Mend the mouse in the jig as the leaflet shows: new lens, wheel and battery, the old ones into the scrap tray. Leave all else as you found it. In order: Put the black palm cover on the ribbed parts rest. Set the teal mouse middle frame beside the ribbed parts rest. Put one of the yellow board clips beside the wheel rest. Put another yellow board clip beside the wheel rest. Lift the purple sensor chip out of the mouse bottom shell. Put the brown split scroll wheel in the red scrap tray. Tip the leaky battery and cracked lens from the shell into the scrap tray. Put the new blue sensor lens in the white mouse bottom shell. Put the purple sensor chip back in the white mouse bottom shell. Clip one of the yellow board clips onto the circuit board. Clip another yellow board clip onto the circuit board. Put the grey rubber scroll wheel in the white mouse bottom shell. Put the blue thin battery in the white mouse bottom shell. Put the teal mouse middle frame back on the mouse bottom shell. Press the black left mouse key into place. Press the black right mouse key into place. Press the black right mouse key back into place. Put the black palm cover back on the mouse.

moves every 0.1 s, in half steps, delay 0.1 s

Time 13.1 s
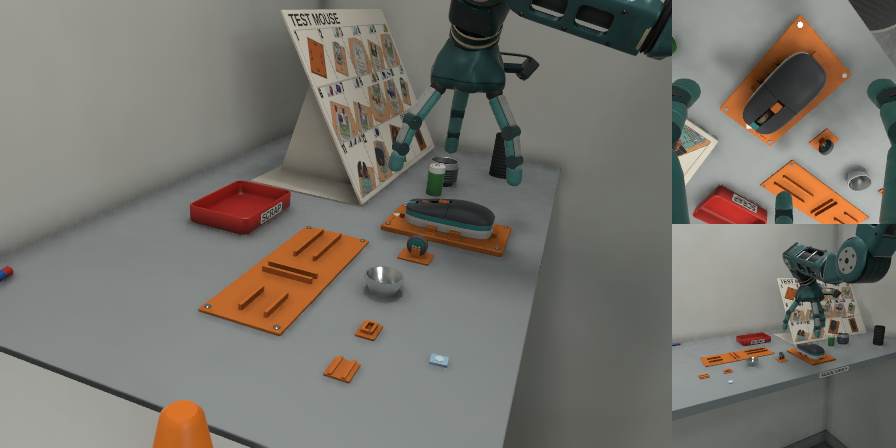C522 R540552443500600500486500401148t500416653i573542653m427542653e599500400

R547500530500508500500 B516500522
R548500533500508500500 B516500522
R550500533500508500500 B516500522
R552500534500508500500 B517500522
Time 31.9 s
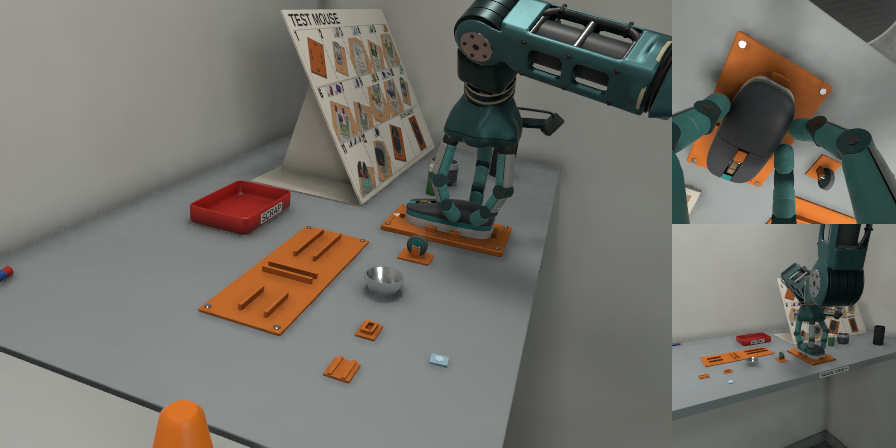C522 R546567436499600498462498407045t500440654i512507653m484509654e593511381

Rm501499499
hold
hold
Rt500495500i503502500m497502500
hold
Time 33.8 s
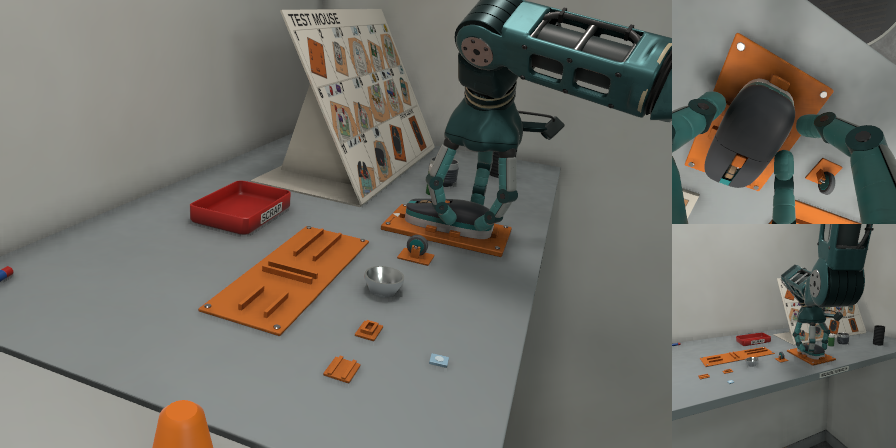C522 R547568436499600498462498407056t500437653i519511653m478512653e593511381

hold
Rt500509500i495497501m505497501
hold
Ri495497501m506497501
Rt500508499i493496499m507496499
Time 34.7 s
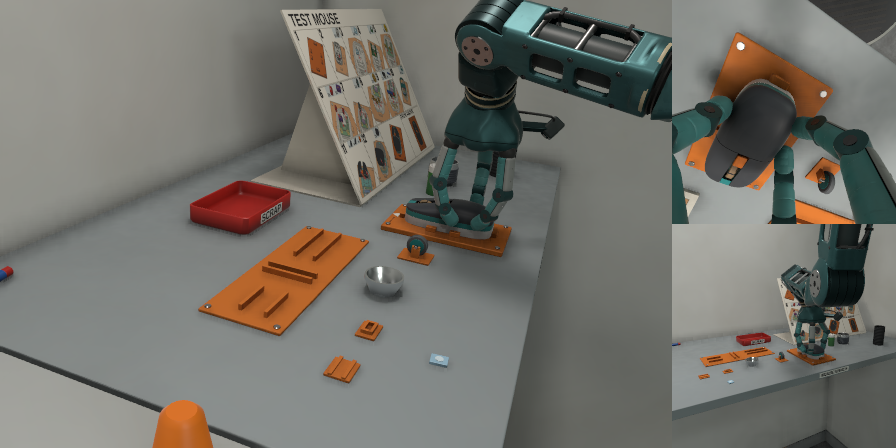C522 R547568436499600498462498407046t500444652i513508655m481511656e593511381

Rt500520498i493495497
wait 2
R500500500
hold
R499498502
R499496502
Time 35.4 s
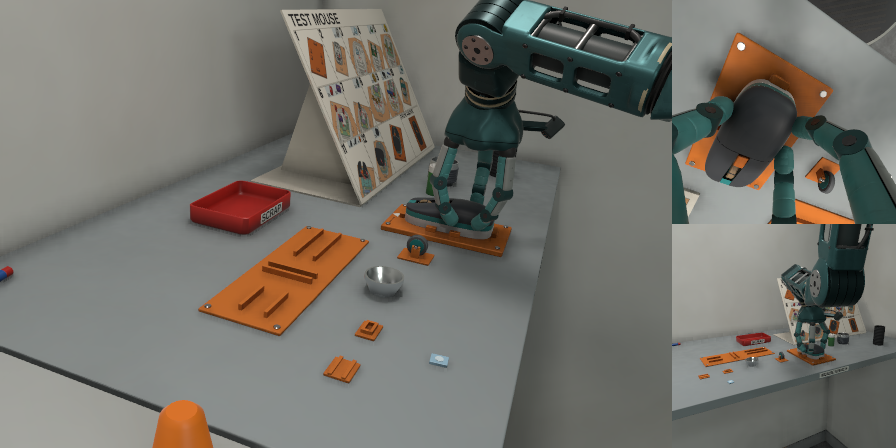C522 R547568436499600498462498407046t500444652i514508655m481511656e593511381

R500496500
R502496501
R502494501
hold
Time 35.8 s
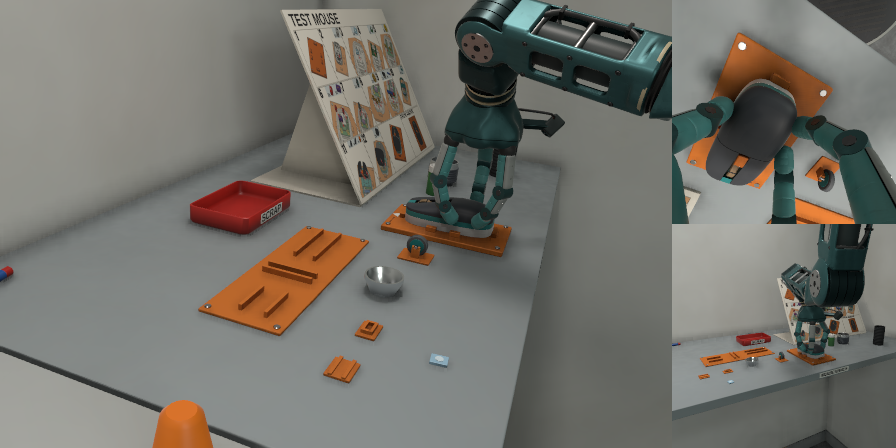C522 R547568436499600498462498407046t500445652i514508655m481511656e593511381

hold
R500498500
hold
hold
R500502500
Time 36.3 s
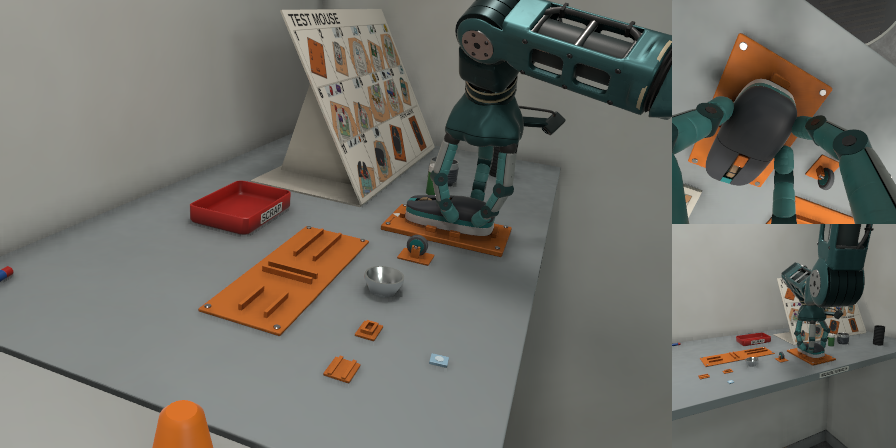C522 R547567436499600498462498407046t500445652i514508655m481511656e593511381

R500504500
R502506501
R502508501
hold
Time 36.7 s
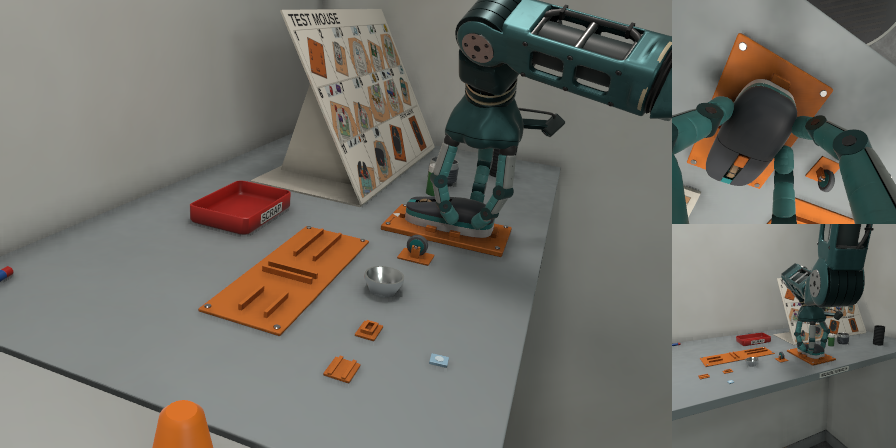C522 R547568436499600498463498407046t500445652i514508655m481511656e593511381

R500504500
R500506500
R499508502
R499510502
R499512502t500502501m506496498
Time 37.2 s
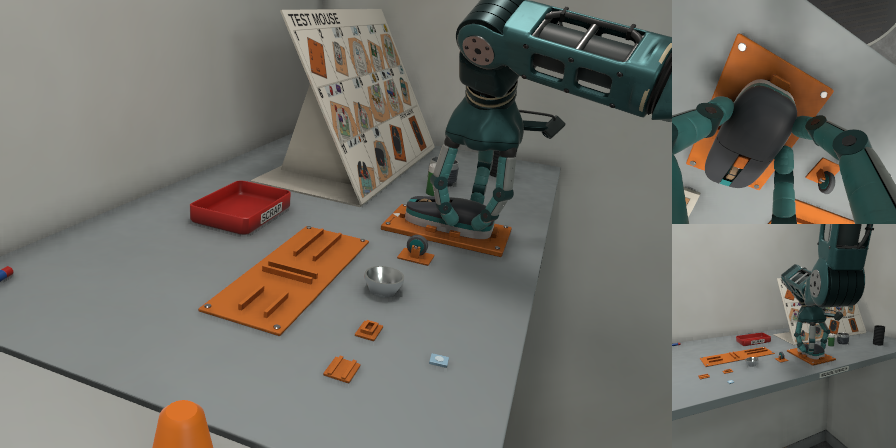C522 R547568436499600499463499407046t500445652i514508655m481511656e593511381

R499514502t500503501
R499514502t500506501
R499508502t500507501i495497498m503498499
Rt500510500i496497498m502498499
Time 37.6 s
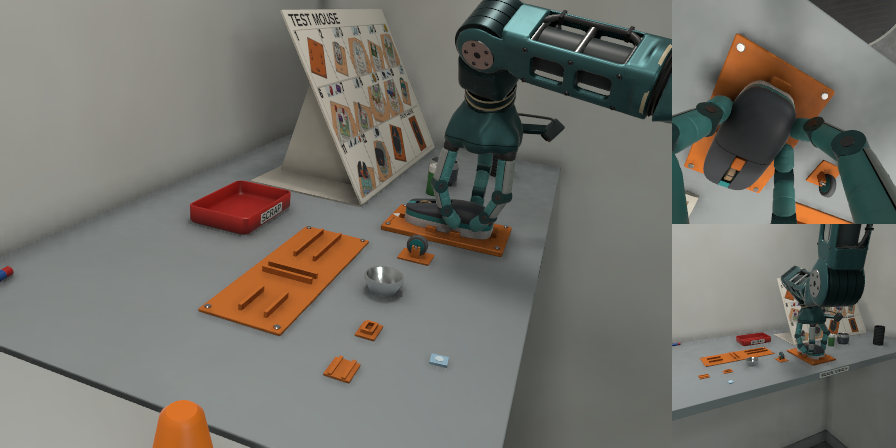C522 R547569436499600499462499407042t500444653i511507654m484509655e593511381

Rt500512499m502498499
Rt500514498i497497498m502498499
Rt500515498i497497499m503497499
Rt500516497i497497499m503497499
R500504500
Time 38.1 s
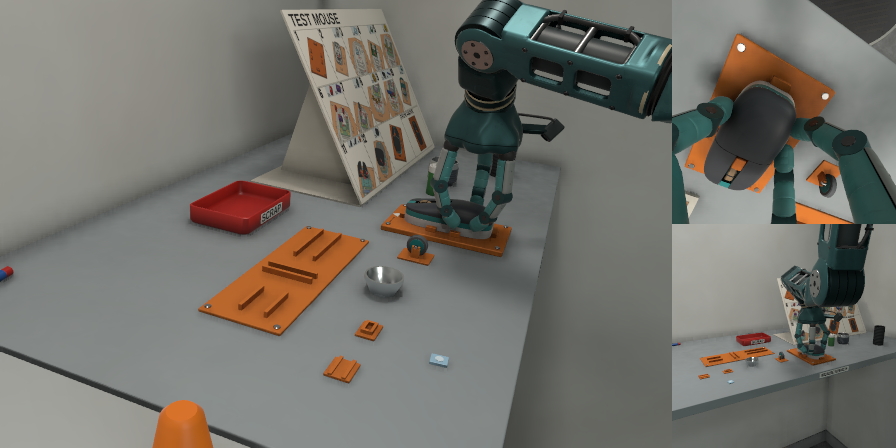C522 R547569436499600499462499407042t500445652i512507654m483510655e593511381

hold
R500502500
R500500500
R500500500
R500498500
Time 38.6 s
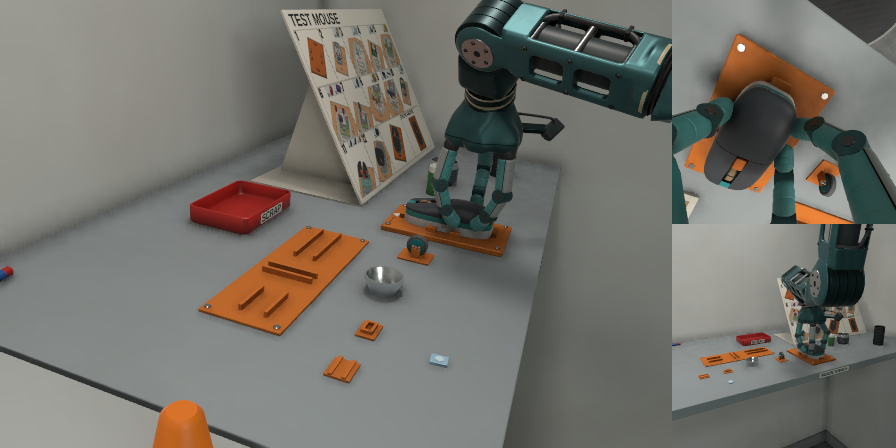C522 R547569436499600498462498407042t500445652i512507655m483510655e593511381

R500496500
hold
R500496500
hold
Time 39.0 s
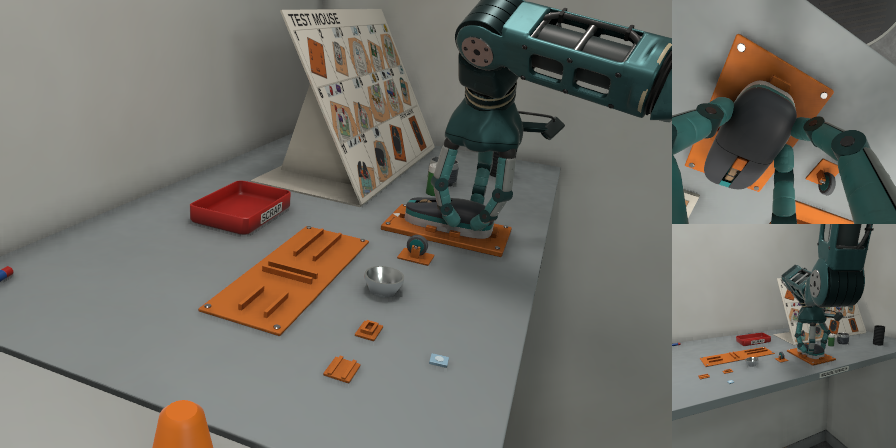C522 R547568436499600498462498407042t500445652i512507655m483510656e593511381

hold
hold
R500502500
R500504500
R500504500
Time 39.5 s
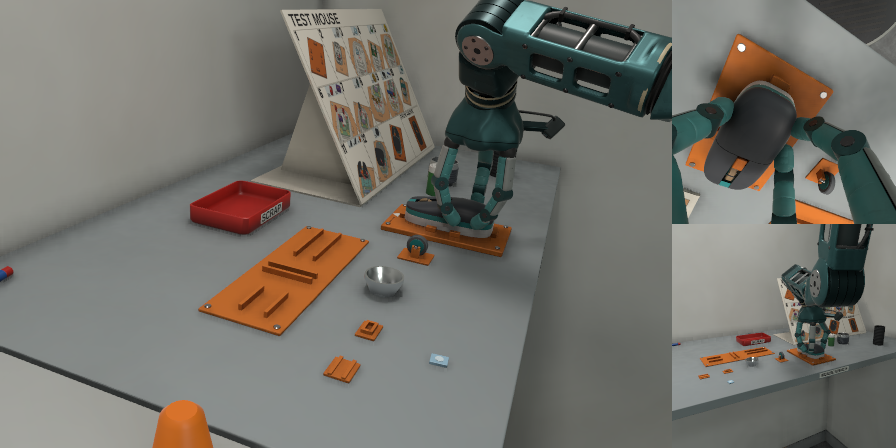C522 R547568436499600498462498407042t500445652i512507655m483510656e593511381

R500504500
hold
hold
Rt500490500i505503500m493504500
